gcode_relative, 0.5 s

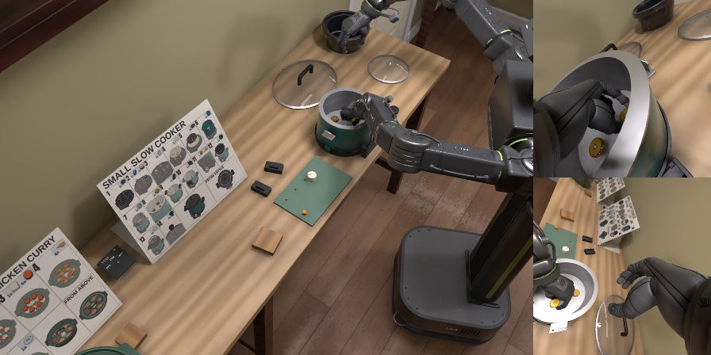R 563 -200 320, -1 0 -100, 87 49 0, 35, tips 13 15 104, 20 63 105, 5 63 105, -8 34 55, -18 33 50. L 516 -137 66, -14 -13 -98, -76 65 2, 5, tips -1 -28 104, 26 -52 106, 5 -37 59, -8 -34 53, -18 -34 47. Base. Camera 568 1144 1399, 12 -59 -80, -98 -19 0

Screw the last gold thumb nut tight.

T1 G91 G1 X0.0 Y0.0 Z0.0 A0.0 B0.0 C0.0 S35.6
T2 G91 G1 X0.0 Y0.0 Z0.0 A0.0 B0.0 C0.0 S19.0
T2 M100 (thumb) 15.2 9.9 0.2
T2 M100 (index) -15.0 -9.3 -0.4
